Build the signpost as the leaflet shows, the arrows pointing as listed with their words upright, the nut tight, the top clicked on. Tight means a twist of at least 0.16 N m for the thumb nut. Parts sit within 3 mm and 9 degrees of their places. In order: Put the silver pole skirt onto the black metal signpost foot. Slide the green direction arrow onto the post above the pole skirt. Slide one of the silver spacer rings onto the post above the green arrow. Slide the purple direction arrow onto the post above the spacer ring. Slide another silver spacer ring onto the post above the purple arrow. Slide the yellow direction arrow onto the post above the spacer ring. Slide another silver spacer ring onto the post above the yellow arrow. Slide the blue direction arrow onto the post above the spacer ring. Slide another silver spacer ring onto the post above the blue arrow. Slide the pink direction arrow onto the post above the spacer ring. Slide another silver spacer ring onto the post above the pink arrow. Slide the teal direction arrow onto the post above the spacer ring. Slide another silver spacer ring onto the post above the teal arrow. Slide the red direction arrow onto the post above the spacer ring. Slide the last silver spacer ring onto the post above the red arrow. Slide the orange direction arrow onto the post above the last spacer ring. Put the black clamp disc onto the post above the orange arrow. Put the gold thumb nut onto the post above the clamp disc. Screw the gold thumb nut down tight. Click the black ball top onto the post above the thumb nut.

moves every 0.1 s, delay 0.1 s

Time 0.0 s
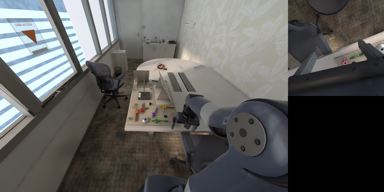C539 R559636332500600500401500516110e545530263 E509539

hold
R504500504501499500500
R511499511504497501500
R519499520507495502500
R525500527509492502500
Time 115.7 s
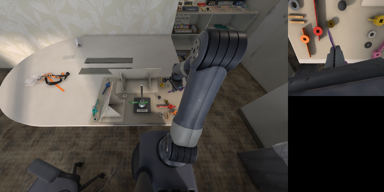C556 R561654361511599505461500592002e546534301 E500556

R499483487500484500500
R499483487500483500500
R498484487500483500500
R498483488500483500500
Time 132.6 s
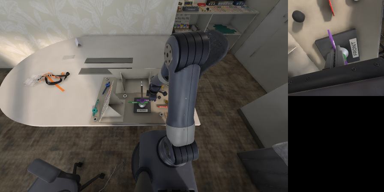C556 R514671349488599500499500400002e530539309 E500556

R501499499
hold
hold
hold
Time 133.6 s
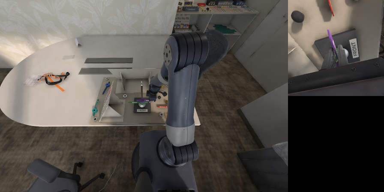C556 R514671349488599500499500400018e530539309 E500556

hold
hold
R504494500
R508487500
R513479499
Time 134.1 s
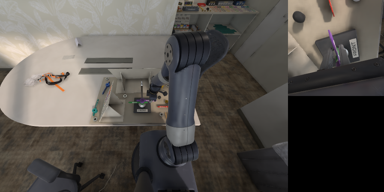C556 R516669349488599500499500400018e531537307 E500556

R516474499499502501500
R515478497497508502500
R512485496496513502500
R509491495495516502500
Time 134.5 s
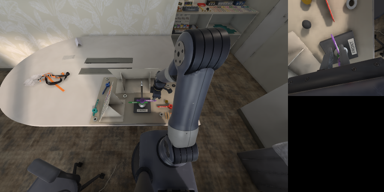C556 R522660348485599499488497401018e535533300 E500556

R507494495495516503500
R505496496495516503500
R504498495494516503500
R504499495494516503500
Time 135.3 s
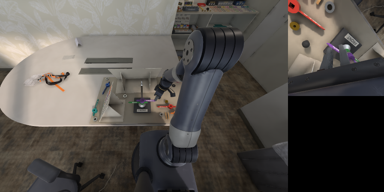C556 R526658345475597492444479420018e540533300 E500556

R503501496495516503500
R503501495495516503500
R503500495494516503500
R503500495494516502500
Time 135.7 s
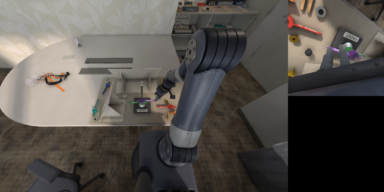C556 R527658343469594491428470438018e542533300 E500556

R503501496494515502503
R502501496494515503500
R502501496494516503503
R503500496494516503500
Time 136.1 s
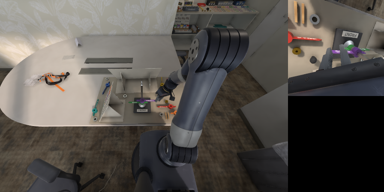C556 R528659341463592491417462460022e544534301 E500556

R503500496494515503500
R503500496494515503500
R502501496493515502504
R502501496493515502500
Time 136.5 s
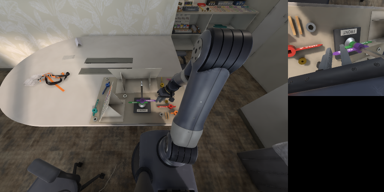C556 R529659340457590491412456484026e547534302 E500556

R502500496494516503500
R503500496494516503500
R503500496493515503505
R502501496493515503500
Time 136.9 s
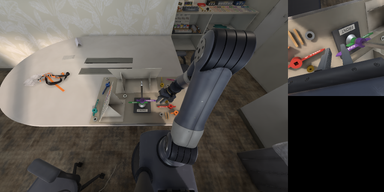C556 R530659338451587493413452509031e549535302 E500556

R503501496493515503500
R503500496493515503500
R503500496493515503504
R503500496493515503500
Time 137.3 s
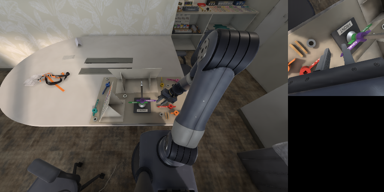C556 R531660337446584496420450534035e552535302 E500556

R503500496493515504500
R502500496493515504500
R502501497493515503504
R502501497493515503500
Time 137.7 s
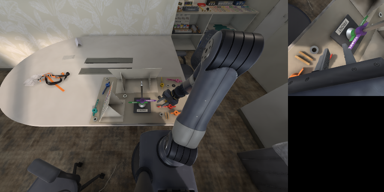C556 R532660335441581500433451556039e555536302 E500556

R503500496493515503500
R503500497493515504500
R503500497493515504504
R503501497493514504500
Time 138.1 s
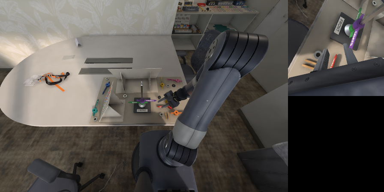C556 R533660334437578505451455575043e558536302 E500556

R503500497493514504500
R503500497492515504500
R503501497492515504504
R503501497493515505500
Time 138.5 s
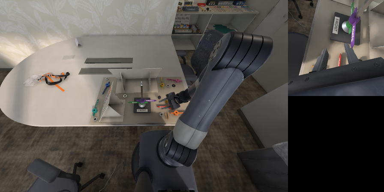C556 R534660333434574511472462588047e561537302 E500556

R503501497493514505500
R503501497492514505500
R503501496492515505503
R503502496493514504500
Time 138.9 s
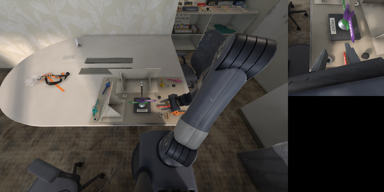C556 R535661332432571517495471596050e564538302 E500556

R503502497493514505500
R503503497493514505500
R503504496493514505500
R504505496493514506500
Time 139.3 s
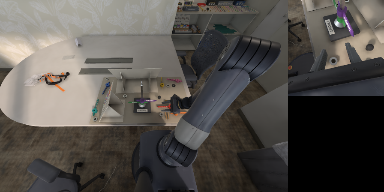C556 R536663330431568525517482597050e568540303 E500556

R504505496493514506500
R503508496492515506500
R503511497493514505500
R502518496495510504500
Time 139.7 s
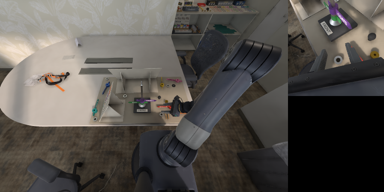C556 R538666329431565533539495592050e575544305 E500556

R501522495496507503500
R501515497
hold
R500500499
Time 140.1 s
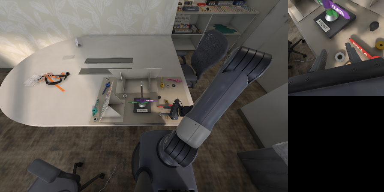C556 R538672328431564535545500589050e580550309 E500556

hold
R500501499
R500508499
R500516498
R500516498
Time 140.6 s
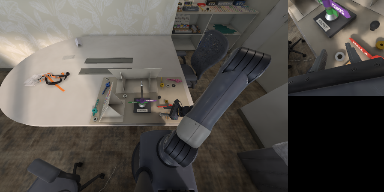C556 R538675327432564535545500589050e583554312 E500556

R500511498
hold
hold
hold
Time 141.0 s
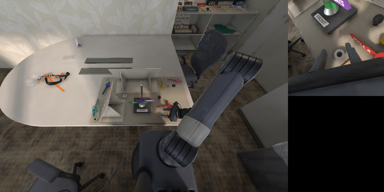C556 R538679327431564535545500589050e585557314 E500556

hold
hold
hold
R499500500
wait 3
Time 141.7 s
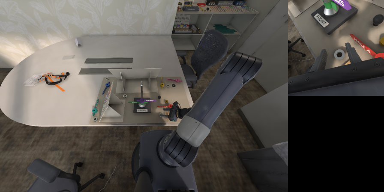C556 R538679327432564534545500589050e584557314 E500556

R500501499500500500503
R500503500
R500505500500500500495
R500506500
R500506500500500500492
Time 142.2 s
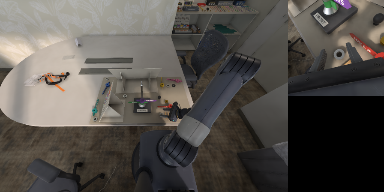C556 R538681327431564534545500589048e585560316 E500556

R499505500
R499505499
R499505500
R500505500
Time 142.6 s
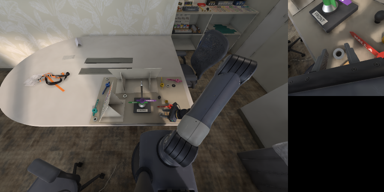C556 R538683327431564534545500589045e586562317 E500556

R500506500
R500506500
R499505500
R499505500
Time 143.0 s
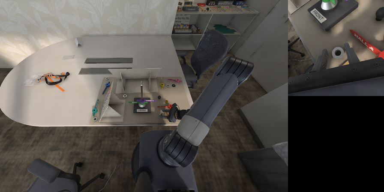C556 R538686327431564534545500589045e587565319 E500556

R499505500
R500505500
R500505500
R500505500499500500500
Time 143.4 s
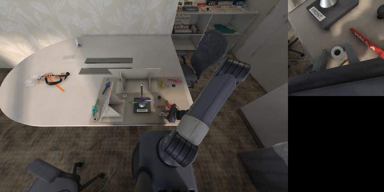C556 R538688327431564534545500589045e588568320 E500556

hold
hold
hold
R500499500500500500460
R499500500500500500460
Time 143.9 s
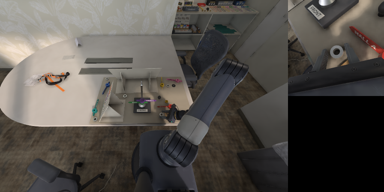C556 R538689328431564534545501589045e588568321 E500556

R499500500501500500460
R500500499500500500467
hold
R500500500500500500500
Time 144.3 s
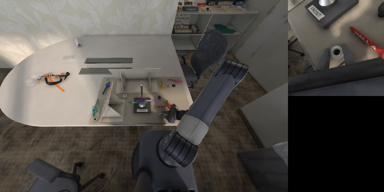C556 R537689328431564534545501589032e588569321 E500556

hold
hold
R500493500
R500485499
R500476499
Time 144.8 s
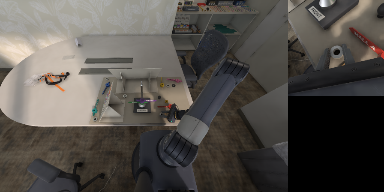C556 R537686327431564534545500589032e587565319 E500556

R500469499
R500462500
R499456500
R498453501
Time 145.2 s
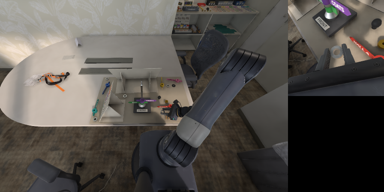C556 R538670328432565534545500589032e578548308 E500556

R497453502500498501500
R495453504500497501500
R493455506500496500500
R490456509501495500500
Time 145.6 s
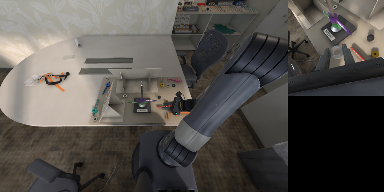C556 R536650329431565531541501591032e562532290 E500556

R489455511501493501500
R487456513500492501500
R486457515500492501500
R485458515500492501500
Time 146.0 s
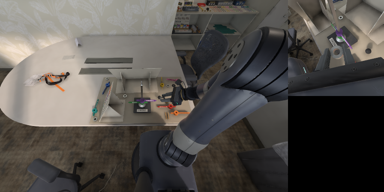C556 R530631335428565524531500595032e549525277 E500556

R485458515500491501500
R484458516501491501500
R482460516501492501500
R477463515500492500500
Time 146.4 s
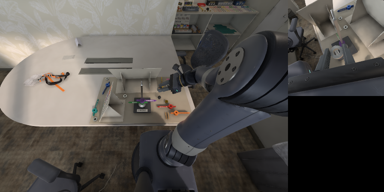C556 R523613342425564514519500598032e544524271 E500556

R472466514500491500500
R466475513500491501500
R461486511500492501500
R462494508500494501500
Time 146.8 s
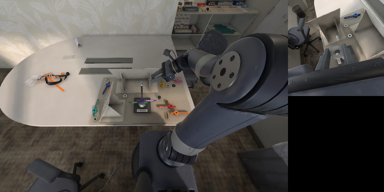C556 R508602348424565504506501600032e542524272 E500556

R467500506501496501500
R476506504501498501500
R484510502500498501500
R493511501
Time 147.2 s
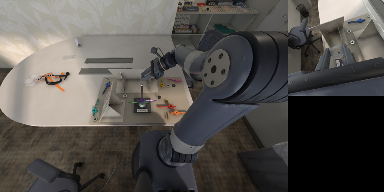C556 R497604349423564500501500600032e540525276 E500556

R499510500500500500500
hold
hold
R501500500
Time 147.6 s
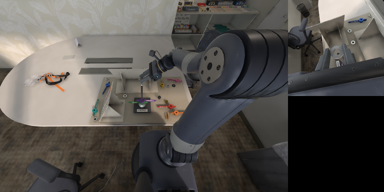C556 R497607350423564500501501600032e540525278 E500556

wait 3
R500501499
R500503499
R501504500
R501505500
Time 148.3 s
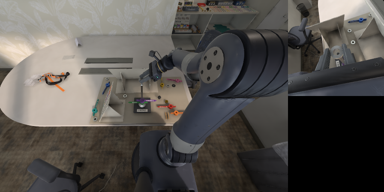C556 R496608350423564500501500600032e540525278 E500556

R501506500
R501505500
R501504499
R501503499
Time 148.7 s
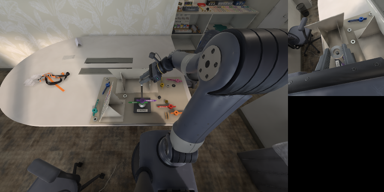C556 R497610350423564500501501600032e540525280 E500556

hold
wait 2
R500500500
R500501500
R500503500
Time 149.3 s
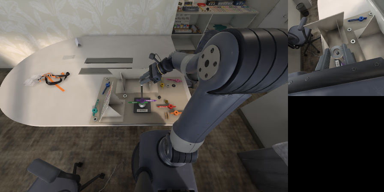C556 R497611350423564500501500600032e540526280 E500556

R501504499
R501505499
R501505499
R500505500
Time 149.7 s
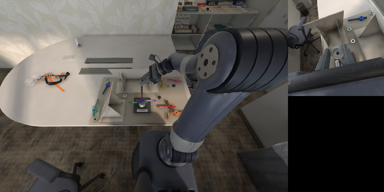C556 R497613350423564500501501600032e540526281 E500556

R500505500
R501505499
R501505499
R501505500
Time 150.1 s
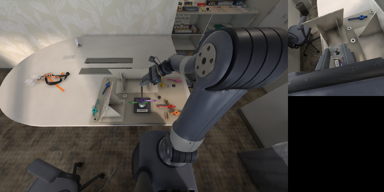C556 R497616350423564500501501600032e540526283 E500556

R500506500
R500506499
R500506499
R501505499
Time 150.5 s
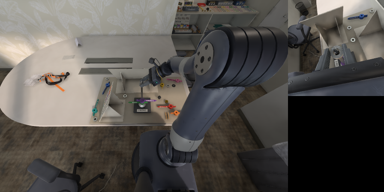C556 R497618350423564500501501600032e540527285 E500556

R501505500
R501505500
R501505500
R500505499
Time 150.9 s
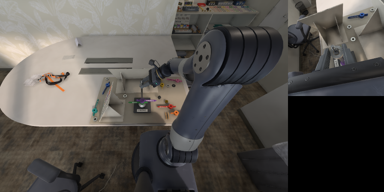C556 R497621350423564500500500600032e540527286 E500556

R500505499
R500505499
R501505500
R501505500
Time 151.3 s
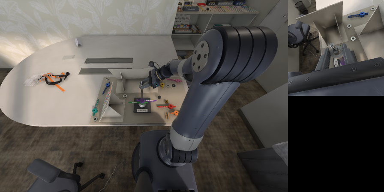C556 R497623350423564500500500600032e540528288 E500556

R501505500
R500506499
R500506499
R501505499
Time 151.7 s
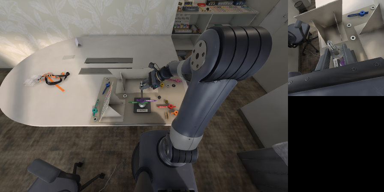C556 R497626350423564500501500600032e540529290 E500556

R501505500
R501505500
R500505499
R500505499
